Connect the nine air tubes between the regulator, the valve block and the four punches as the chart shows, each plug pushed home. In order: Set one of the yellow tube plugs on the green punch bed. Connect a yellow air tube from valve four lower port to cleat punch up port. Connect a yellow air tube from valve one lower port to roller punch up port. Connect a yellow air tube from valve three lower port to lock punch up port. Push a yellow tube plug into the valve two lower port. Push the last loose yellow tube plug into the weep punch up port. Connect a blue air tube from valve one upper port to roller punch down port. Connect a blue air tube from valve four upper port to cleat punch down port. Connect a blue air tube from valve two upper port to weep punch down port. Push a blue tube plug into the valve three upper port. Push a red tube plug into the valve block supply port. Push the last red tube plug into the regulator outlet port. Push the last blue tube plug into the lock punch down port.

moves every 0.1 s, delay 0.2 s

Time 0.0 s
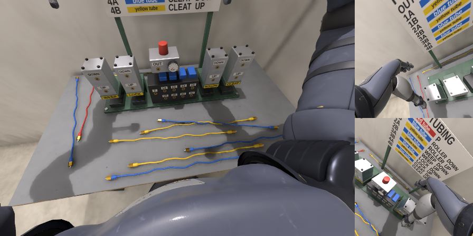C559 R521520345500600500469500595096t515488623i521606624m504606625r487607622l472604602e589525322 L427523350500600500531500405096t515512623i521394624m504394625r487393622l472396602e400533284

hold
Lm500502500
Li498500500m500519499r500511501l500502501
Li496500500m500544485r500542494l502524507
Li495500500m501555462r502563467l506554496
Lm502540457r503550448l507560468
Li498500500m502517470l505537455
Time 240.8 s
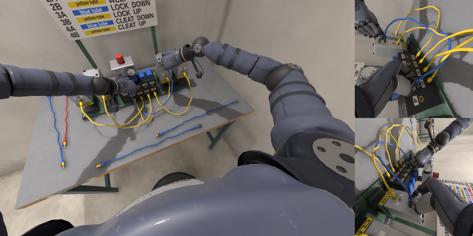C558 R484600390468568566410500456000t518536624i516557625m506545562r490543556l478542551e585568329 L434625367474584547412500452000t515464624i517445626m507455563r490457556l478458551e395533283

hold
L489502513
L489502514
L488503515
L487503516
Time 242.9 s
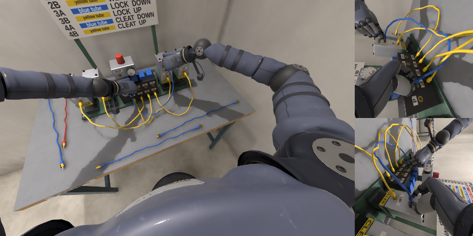C559 R486601386468567567409500458001t516536624i516557625m506545562r490543556l478542551e590567324 L435625364473584547413500451000t512464624i516445626m507455563r490457556l478458551e393533278

Rt503519492i504480491
Rt503519493
R500500500 L499499500
R499500502t503520492i504479491 L498499503
R499500504 L497500505
R498501505 L496501505
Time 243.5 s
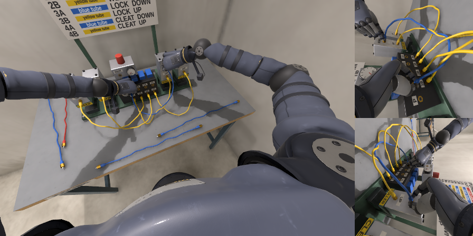C559 R486601387468567567409500458001t516536624i516557625m506545562r490543556l478542551e589567325 L435625364473584547413500451000t513464624i516445626m507455563r490457556l478458551e394533279

R499501504
R499501502 L498500502
Lt508464482
hold
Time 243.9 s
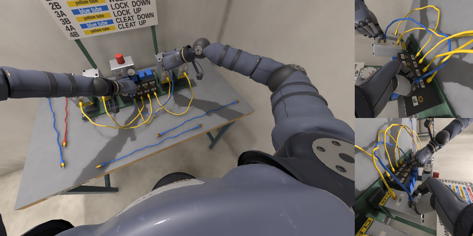C558 R485601388468567567410500457000t517536624i516557625m506545562r490543556l478542551e588568326 L435626365474584547413500451000t513464624i516445626m507455563r490457556l478458551e394533281

R499501502
hold
Rt502516494i503484493 Lt506472489i505527487
R499501501t501506498i501494498 Lt502490497i502510497
R500501501t500499500i500501500 L498500501t500501500i500499500
Rt500498500i499502500 Lt500502500i499498500
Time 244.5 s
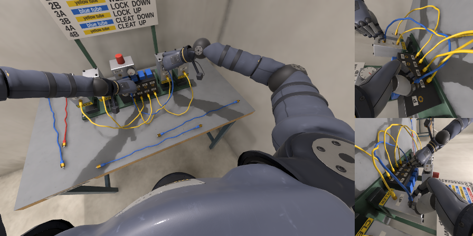C558 R485600387469567567409500458001t517535624i516557625m506545562r490543556l478542551e588567326 L435625365474584547413500451000t514465624i517445626m507455563r490457556l478458551e394533280

Rt500497500i499503500 Lt500503499i499498499
Rt500496500i499504500 Lt500504499i499497499
Rt499494500i499507500m500498504r500498503l501498503 Lt501508500i499490499m500502503r500502504l500500503
Ri500507500m500499504r500496505l500499503 Lt501505501i499490499m500503505r500501503l500501503
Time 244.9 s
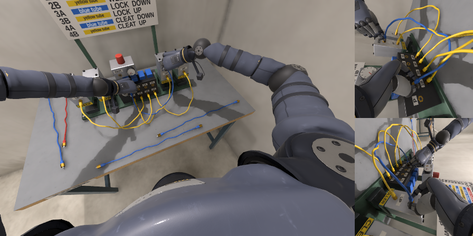C559 R486601387469567567409500458006t517532624i516560625m506545562r490543556l478542551e589567325 L435625365473584547413500451004t514467624i516441626m507455563r490457556l478458551e394533279

Ri500503500m500499507r500499505l501498505 Lm500501507r500502507l501502506
R501497497t499498500i500502500m500500504r500500503l500499503 L501498498t501502500i500498500r500501504l500501503
R503493493r500500502e506493499 L503493495m500500504r500500504l500500503
R505489489m500500502r500500502l500500502e510490497 L505487491t500501500m500500502r500500502l500500502
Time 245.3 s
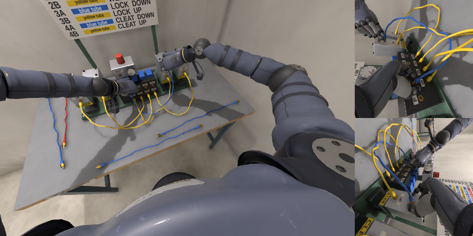C559 R486601387469567567409500458013t516527624i515567625m506544567r490540560l478540554e589568325 L435625365473584547413500451014t514473625i515431625m507458568r490459560l478460555e394533279

R508484484m500500502r500500502 L507481487i500501500m500500502r500500502
R512484482500502500500m500500502r500500502 L509479485500498500500m500499502r500500502
R519490485500506500500m500500502r500500502l500500502 L510483485500495501500r500500502l500500501
R525497491500510500500m500500502r500500502 L512487486500491501500m500499502r500501501
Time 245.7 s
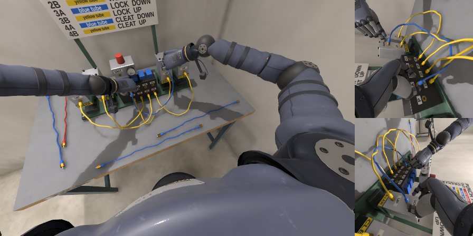C559 R489595382469567568409500458015t515526624i515568625m506543571r490541563l478540558e593564324 L437619360473584547413500451015t515475625i515431625m507457572r490459565l478460558e393528277

R528502496500512500500m500500502 L514491486500489501500
R529505497500513500500m500500502 L515494486501488502500l501501501e497507501
R529507496500514500500 L514495487501487502500e497513504
R530508496500514500500l501499500 L513496488501487502500e502512506
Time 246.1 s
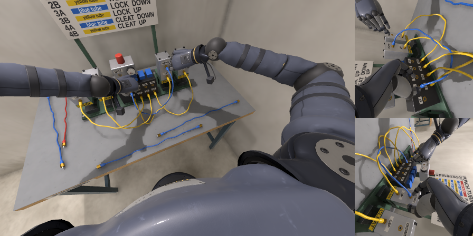C559 R500594378480567572404500473015t515526624i515568625m506543573r490541566l478540559e602561318 L442613354466583543421499439015t515474625i515432625m507456574r490460566l478460559e392525275

R531507497500514500500 L514496488501487502500e509506509
R531507497500514499500 L514496488500487502500
R531508497500514499500 L514496488500487502500
R531509497500514500500 L513497487501487502500
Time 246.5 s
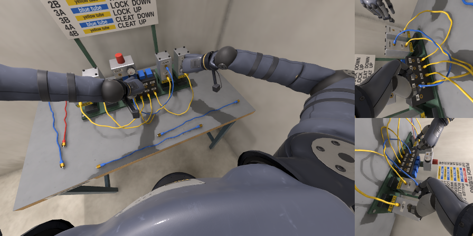C559 R514597377495566575400500494015t515526624i515568625m506543574r490541566l479539559e611561311 L448611348455582537435498424015t515474625i515432625m507456574r490460566l479461560e393529277

R530507497501514500500 L513496486501487502500
R529506497501514500500 L513496486500487502500
R529507497500513500500 L514496487500487502500
R530508497500514499500 L514498488500487502500
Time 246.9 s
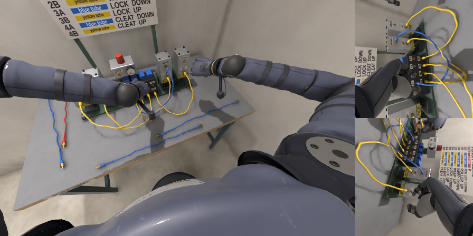C559 R528600376511566574401500515015t515526624i515568625m506543574r490541566l479539559e617562303 L453609342447580527451497413015t515474625i515432625m507456574r490460566l479461560e400528283

R529510497500514499500 L513501488501487503500e521511515
R529512498500514500500 L512505487501487503500e519518515
R529515498500514500500 L511508486500487502500
R530517498500514499500 L512511487500487502500
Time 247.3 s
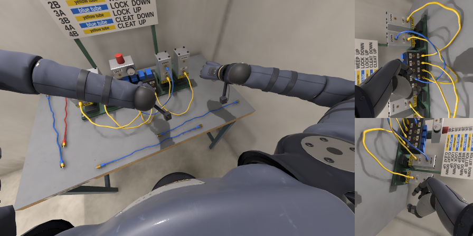C559 R542605375527566570406501535015t515526624i515568625m506543574r490541566l479539559e621561297 L459609336440578517469497405015t515474625i515432625m507456574r490460566l479461560e409530289

R529517498500514499500 L513514488501487502500
R529518498501514500500 L514516487501487502500
R529519498501514500500 L513516487500487502500
R529519498500514499500 L513516487500487502500e521529508
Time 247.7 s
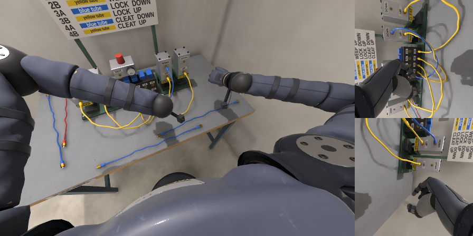C559 R555612374541566563416501554015t515526624i515568625m506543574r490541566l479539559e624560293 L464615330436576505489497401015t515474625i515432625m507456574r490460566l479461560e419538295

R529518498500514499500 L514517488501487502500e520537507
R530518499500514500500 L514516488501487502500e520539504
R530518499500514500500e501498498 L513515488501487502500e519533502
R531518498500514500500 L512515488500487502500e522520501
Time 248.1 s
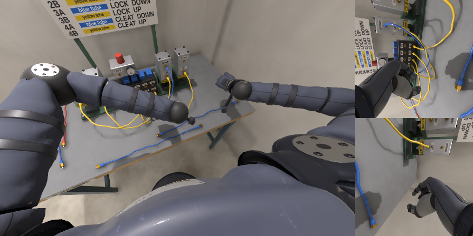C559 R569620373554565553429501571015t515526624i515568625m506543574r490541566l479539559e625560291 L470621324434575492509498400015t515474625i515432625m507456574r490460566l479461560e429550299

R531517498501514500500 L511515488501487502500e527506502
R530518497500513499500 L510515489501488502500e528501502
R527516497500512499500 L511514490500489502500e526501501
R522513498500510500500 L510512491500490501500e522503500
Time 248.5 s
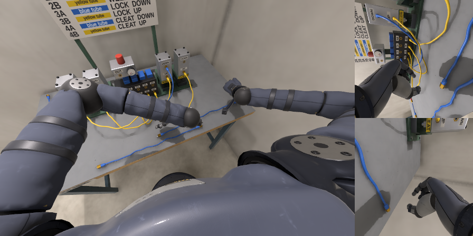C559 R583628372564565541446500584015t515526624i515568625m506543574r490541566l479539559e626561290 L475629319434573480529499404015t515474625i515432625m507456574r490460566l479461560e439560300

R515511498500508500500 L508509492500492501500e517503499
R510506499500505499500 L505505494500495500500e511501499
hold
R500500500500501500500 L500501499500500500500
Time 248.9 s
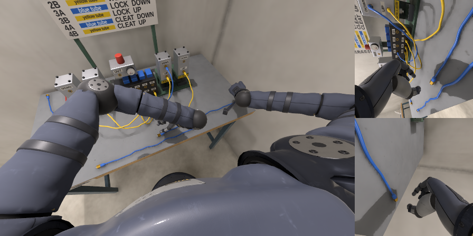C559 R592634371569565532458500591015t515526624i515568625m506543574r490541566l479539559e625563290 L479633315436571471542500409015t515474625i515432625m507456574r490460566l479461560e449561300

R499500500
hold
R500501499 L499501500
R500503499 L499503500
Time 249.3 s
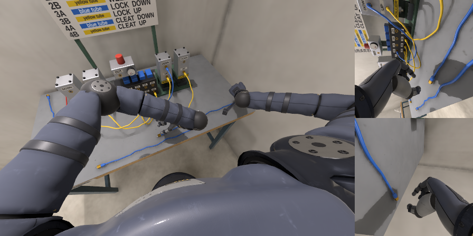C559 R593635371570565531459500591015t515526624i515568625m506543574r490541566l479539559e625563290 L480634314436571471542500409015t515474625i515432625m507456574r490460566l479461560e450561299

R500505499 L499506499
R500508499 L499509499e499510499
R500511499500499500500 L499512499e498514498
R500514499 L499515499e499516497
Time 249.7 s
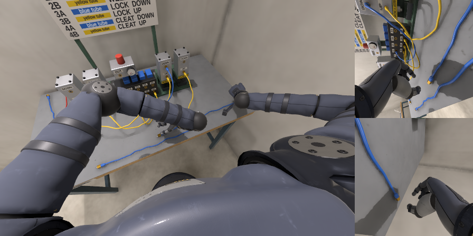C559 R593636371570565531459500591015t515526624i515568625m506543574r490541566l479539559e625563291 L479635314436571471542500409015t515474625i515432625m507456574r490460566l479461560e450562299

R500516499 L499516499e500516497
R499517499 L500516498e500516497
R500515499 L500514499e500514497
R501512499 L500512499e500512496
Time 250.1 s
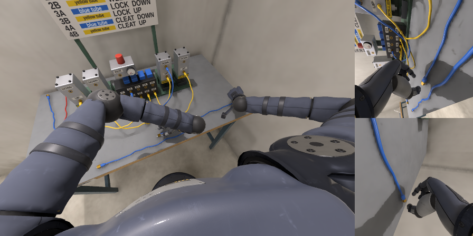C559 R593642370570565531459500591015t515526624i515568625m506543574r490541566l479539559e624566292 L479642314436571470542500409015t515474625i515432625m507456574r490460566l479461560e450568298

R500510499 L499510499e499511497
R499508500 L499509499e499510497
R500505501 L499506500
R500502501
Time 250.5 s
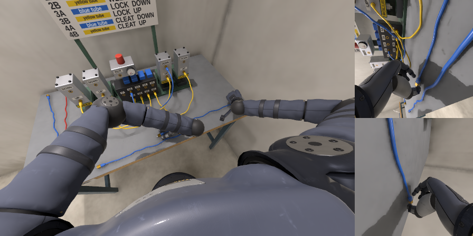C559 R593648370570565531459500591015t515526624i515568625m506543574r490541566l479539559e623569293 L479647313436571471542500409015t515474625i515432625m507456574r490460566l479461560e450574297

L500501500
hold
hold
R500500500 L501500501
R501500501 L501500502
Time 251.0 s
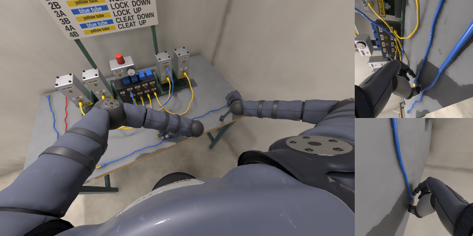C559 R593649370570565531459500591015t515526624i515568625m506543574r490541566l479539559e622570293 L479649313436571471542500409015t515474625i515432625m507456574r490460566l479461560e450576296

hold
Rt500500501
hold
hold
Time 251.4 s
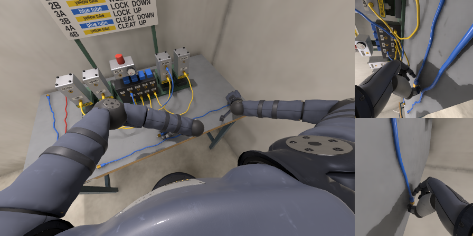C559 R593649371570565531459500591015t515526624i515568625m506543574r490541566l479539559e622570293 L479649314437571471542500409015t515474625i515432625m507456574r490460566l479461560e450576296

Rt500504500i500496500 Lt501495500i500503500
Rt501506500i501489500 Lt500489500i500511501
Rt501506500 Lt500494499
Rt500506500i500494500 Lt500494500i500507500
R500500500t500506500i500496500 L500500500t500496499i501506498
Rt501505498i501494498 Lt501491498i502510497m500500498r500499498l500500498
